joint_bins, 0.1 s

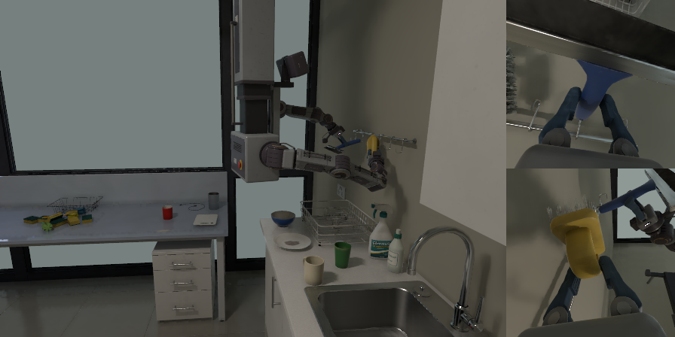R joints 85 23 49 38 -71 -15 -48, 597 -122 1401, 47 80 38, -86 51 -1, 25. L joints 142 4 27 74 20 -27 -17, 586 120 1419, 64 -15 -75, 22 98 -1, 28. Torso joints 748. Base. Camera -421 -1389 1628, 28 94 -20, 96 -29 0

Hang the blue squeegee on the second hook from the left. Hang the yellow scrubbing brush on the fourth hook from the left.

125 126 133 121 128 124 130 2 128 131 128 136 125 142 129 0 128 128 128 128
